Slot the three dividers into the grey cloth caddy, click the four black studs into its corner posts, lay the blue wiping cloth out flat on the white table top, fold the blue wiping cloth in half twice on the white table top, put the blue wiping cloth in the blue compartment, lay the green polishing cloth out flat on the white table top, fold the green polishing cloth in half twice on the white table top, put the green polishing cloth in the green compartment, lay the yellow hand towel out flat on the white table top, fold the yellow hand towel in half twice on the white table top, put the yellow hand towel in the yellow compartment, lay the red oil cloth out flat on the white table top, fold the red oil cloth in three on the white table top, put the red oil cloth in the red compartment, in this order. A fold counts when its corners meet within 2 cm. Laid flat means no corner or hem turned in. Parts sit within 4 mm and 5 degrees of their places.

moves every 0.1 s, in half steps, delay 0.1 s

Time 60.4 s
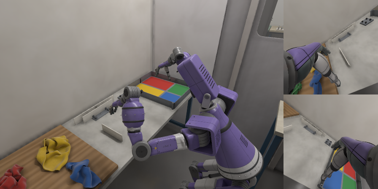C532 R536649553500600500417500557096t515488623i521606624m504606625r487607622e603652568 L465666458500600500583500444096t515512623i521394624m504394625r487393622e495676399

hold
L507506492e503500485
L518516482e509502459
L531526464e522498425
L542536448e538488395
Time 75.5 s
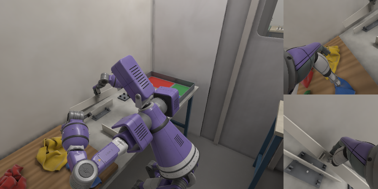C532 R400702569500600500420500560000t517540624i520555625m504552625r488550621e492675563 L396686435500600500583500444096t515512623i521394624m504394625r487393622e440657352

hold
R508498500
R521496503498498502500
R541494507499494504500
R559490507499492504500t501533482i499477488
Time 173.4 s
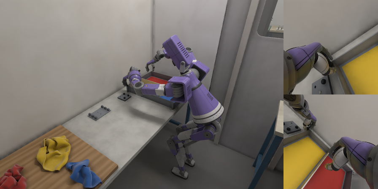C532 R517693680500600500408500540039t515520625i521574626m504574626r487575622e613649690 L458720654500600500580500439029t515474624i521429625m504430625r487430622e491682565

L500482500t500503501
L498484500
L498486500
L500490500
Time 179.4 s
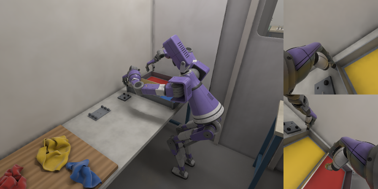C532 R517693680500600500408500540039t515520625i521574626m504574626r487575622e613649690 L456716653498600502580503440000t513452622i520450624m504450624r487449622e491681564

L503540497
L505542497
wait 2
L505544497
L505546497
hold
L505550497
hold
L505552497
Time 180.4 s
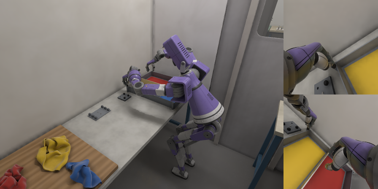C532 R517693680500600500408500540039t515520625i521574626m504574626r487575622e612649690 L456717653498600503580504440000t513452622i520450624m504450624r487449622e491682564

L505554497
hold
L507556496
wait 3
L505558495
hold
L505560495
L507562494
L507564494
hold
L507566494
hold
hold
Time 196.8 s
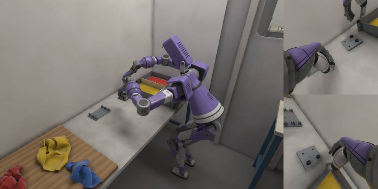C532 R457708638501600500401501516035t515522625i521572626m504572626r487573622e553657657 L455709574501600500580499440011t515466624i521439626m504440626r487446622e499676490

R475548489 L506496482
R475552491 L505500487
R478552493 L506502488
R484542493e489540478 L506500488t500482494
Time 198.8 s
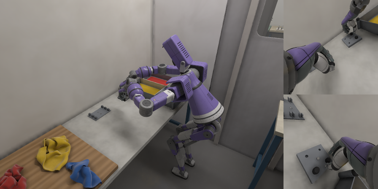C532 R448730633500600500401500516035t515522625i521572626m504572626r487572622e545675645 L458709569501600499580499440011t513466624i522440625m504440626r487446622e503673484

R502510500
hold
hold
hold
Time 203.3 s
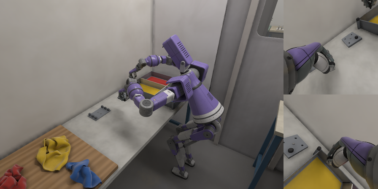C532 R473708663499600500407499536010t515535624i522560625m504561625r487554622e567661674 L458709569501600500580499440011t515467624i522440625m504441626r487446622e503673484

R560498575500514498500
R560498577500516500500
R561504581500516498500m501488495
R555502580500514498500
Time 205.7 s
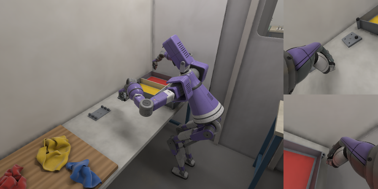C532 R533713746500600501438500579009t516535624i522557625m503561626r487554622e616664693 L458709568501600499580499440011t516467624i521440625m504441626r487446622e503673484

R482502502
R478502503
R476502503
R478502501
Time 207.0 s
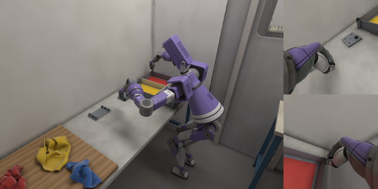C532 R525716747500600501438500579009t516535624i522557625m503561626r487554622e607666692 L458709569501600499580499440011t516467624i521440625m504441626r487446622e503673484

R502498498
hold
hold
hold
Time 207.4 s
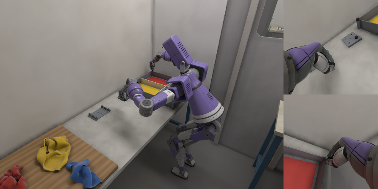C532 R525716747500600501438500578009t516535624i522557625m503561626r487554622e607666692 L458709569501600499580499440011t516467624i521440625m504441626r487446622e503673484

R500502500
hold
R500504500
R500504500
R500504500t498517494m501489495
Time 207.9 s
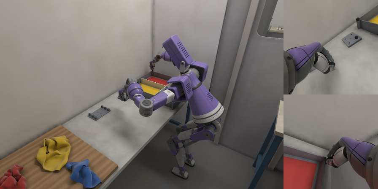C532 R525716747500600501438500579009t516535624i522557625m503561626r487554622e607666692 L458709569501600499580499440011t516467624i521440625m504441626r487446622e503673484

R500506498
R500506498 Lt501481494
R500506500
hold
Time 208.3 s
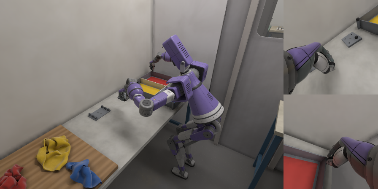C532 R525717747500600501438499578009t515535624i522557625m503561626r487554622e607666692 L458709568501600499580499440011t515467624i521440625m504441626r487446622e503673484

R502506500t500519493
Rt500522491i498490496m501488494
Rt501523491m501487494
Rt501523490i499489495
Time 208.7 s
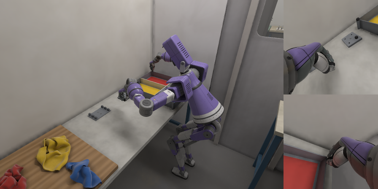C532 R525718747500600501438499578009t515535624i521557625m503561626r487554622e607667692 L458709569501600499580499440011t515467624i521440625m504441626r487446622e503673484

Rm502486493
Rt500516494i500493497m502488494
R500500500
R500502500
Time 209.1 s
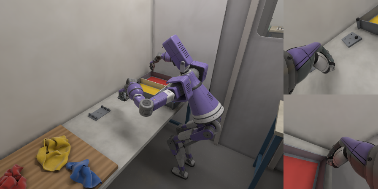C532 R525718747500600501438499579010t515535624i522557624m504562625r487554622e607667692 L458709569501600499580499440011t515467624i521440625m504441626r487446622e503673484

R498504500t500517494m500488495
R500506500
R500506500
R500506500
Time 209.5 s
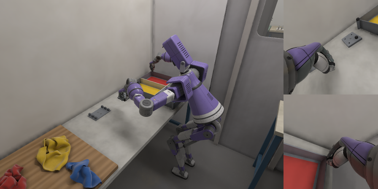C532 R525719747500600501438500578010t515535624i522557624m504562625r487554622e607667692 L458709569501600499580499440011t515467624i521440625m504441626r487446622e503673484

R500506502
R500508502t501518493m501488494
Rt501521492i498491497m501487494
R500508500t501524490i498489496m501486493
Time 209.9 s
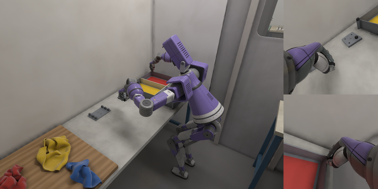C532 R525720747500600501438499578009t515535624i521557625m503561625r487554622e607667692 L458709568501600500580499440011t515467624i521440625m504441626r487446622e503673484

Rt502525490
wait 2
R502510502
R504512501
R504516501
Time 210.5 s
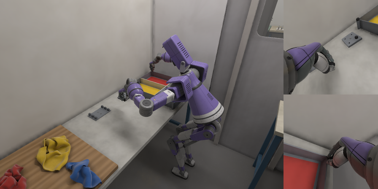C532 R525720747500600501438499578009t514535624i520557625m503561625r487554622e607668692 L458709568501600500580499440011t515467624i521440625m504441626r487446622e503673484

R502518502
R504522501
R504526501
R506530499
R506532499t504526489i500487495m501491497
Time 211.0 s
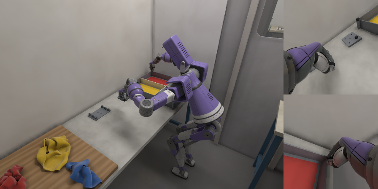C532 R525720747499600501438498578009t514535624i520557625m503561625r487554622e607668692 L458709568501600500580499440011t515467624i521440625m504441626r487446622e503673484

R506536499
R506540499
R506538499
R504540501
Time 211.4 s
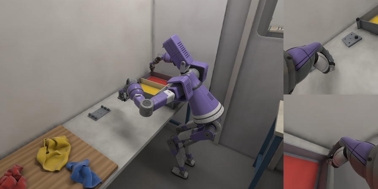C532 R525721746498600502438498578007t515537623i522555624m503563625r487554622e608668692 L458709568501600500580499440011t515467624i521440625m504441626r487446622e503673484

R504540501
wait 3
R504538501
R504532501
R504528501 Lt503481493i499512496
R504522499
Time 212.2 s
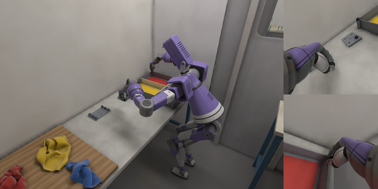C532 R525721746498600502438498578007t515538623i522555624m502564625r487554622e608668692 L458709568501600500580499440011t515467624i521440625m504441626r487446622e503673484

R504518499
R502512500
R502508500
R502504500498500498500
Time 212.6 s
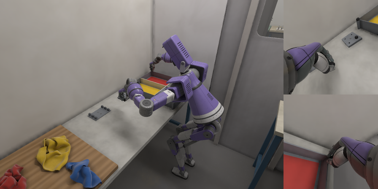C532 R525720746499600501438499578006t516538623i522555624m502564626r487554622e608668692 L458709568501600500580499440011t515467624i521439625m504441626r487446622e503673484

R502500500t501522491i498488495m502487496
R502494500
R502492500
R502490500t499521490i499486494m502485494r500499500
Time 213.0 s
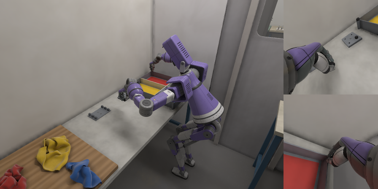C532 R525720746500600501438500578005t518540623i521556625m503564626r487554622e608668692 L457709569501600499580499440011t515467624i521439625m504441626r487446622e503673484

R502490500e500488500
R502490500
hold
R502496500t498519492i499490496m501483494
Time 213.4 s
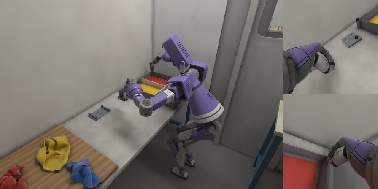C532 R525719746500600501438500578001t518542622i521552623m503565627r487553622e607667692 L458709569501600499580499440011t515467624i521439625m504441626r487446622e503673484

Rt498516493i499492497m501484494
Rt498518492i499491496m501483493
Rt498519491
R500502500i499490495m502483493r500499500
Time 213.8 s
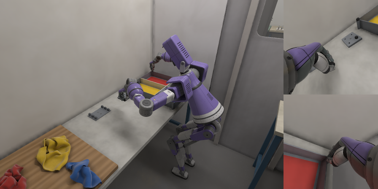C532 R525719746500600500438500578001t517541622i521551623m503564627r487553622e608666692 L458709569501600499580499440011t515467624i521439625m504441626r487446622e503673484

R500504502
R501506504
hold
hold
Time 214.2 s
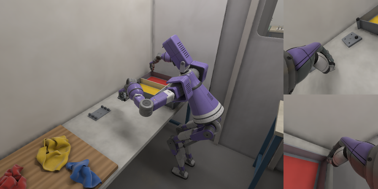C532 R525719746500600500438500578001t517541622i520551623m503564627r487552622e607667692 L458709568501600500580499440011t515467624i521439625m504441626r487446622e503673484

hold
Rt499510496i500495498m501491497 Lt501481493
Rt500501500i500499500m500499500
Rt500499500i500501500m500501500r500501500
Rt500499500i500502500m500502500r500502500
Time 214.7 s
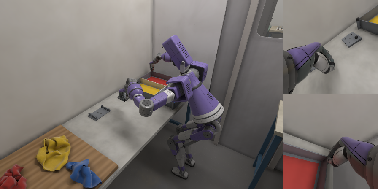C532 R525719746500600500438500578003t517540623i521551623m503565628r487552622e607667692 L458709568501600499580499440011t515467624i521440625m504441626r487446622e503673484

Rt499498500i500503500r500503500
Rt499498500i500503500m500502499r500504500
Rt498489500i500513501m500506498r500508499
Rt498482501i500520502m500507499r500513500
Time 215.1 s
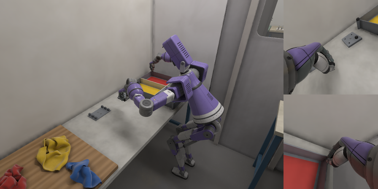C532 R525719746500600500438500578007t517538623i521553623m503567627r487555622e607667692 L458709568501600499580499440011t515467624i521440625m504441626r487446622e503673484

Ri500521501m501504499
Rt499492501i500510501r500511500
Rt499499500i500501500m500499499r500506500
Rt500501500i500496500
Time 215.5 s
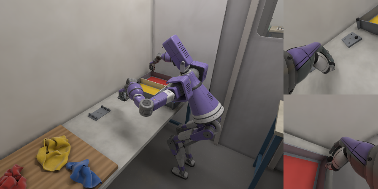C532 R525720747500600500438500578038t515521624i521575625m504573626r487568622e607667692 L458709569501600499580499440011t515467624i521440625m504441626r487446622e503673484

Ri500497500m500499500
hold
hold
R500488498
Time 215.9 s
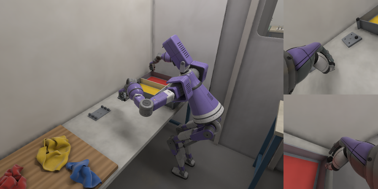C532 R525720747500600500438500578034t515522624i521572625m504571625r487572622e607667692 L458709569501600499580499440011t515467624i521440625m504441626r487446622e503673484

R502478498
R502474500
R500476502
R498486500
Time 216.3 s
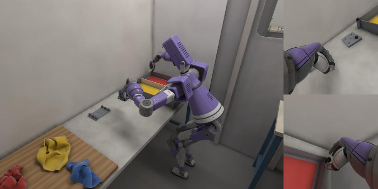C532 R526715746500600500438500578034t515522624i521572625m504571625r487572622e608666692 L458709568501600499580499440011t515467624i521440625m504441626r487446622e503673484

hold
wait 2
R502502502t500504500i500496500m500495500r500495500
R503502503
R503502505i500496500m500495499r500495500
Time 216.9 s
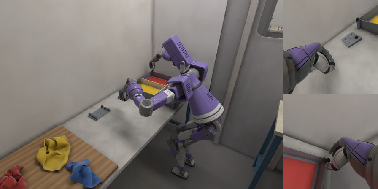C532 R525714746500600500438500578033t515523624i521571625m504570626r487571622e607665692 L458709569501600499580499440011t515467624i521440625m504441626r487446622e503673484

R503500505t500503500i500496500m500495499r500495500
R503500503t500503500i500496500m500495500r500495500
Rt500503500i500496500r500495500
Rt500503500i500496500m500496500r500495500
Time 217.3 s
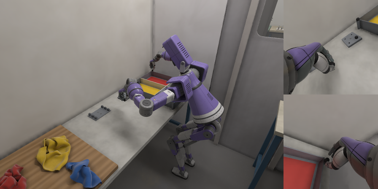C532 R526714747500600500438500578022t515527624i521565625m504563625r487564622e608665692 L458709569501600499580499440011t515467624i521440625m504441626r487446622e503673484

Rt500503500i500496500m500495500r500495500
Rt500504500i500496500m500495500r500495500
Ri500496500m500495500r500495500
Rt499504500i500496500m500495500r500495500
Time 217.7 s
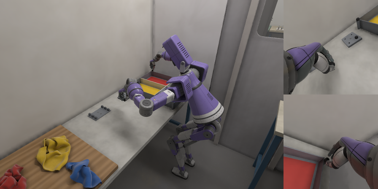C532 R526714747500600500438500578013t516531624i521561625m504558625r487558622e608665692 L458709569501600499580499440011t515467624i521440625m504441626r487446622e503673484

Rt499504500i500495500m500495500r500495500
Rt500504500i500495500m500495500r500496500
Rt500504500i500495500m500497500
Rt500504500i500495500
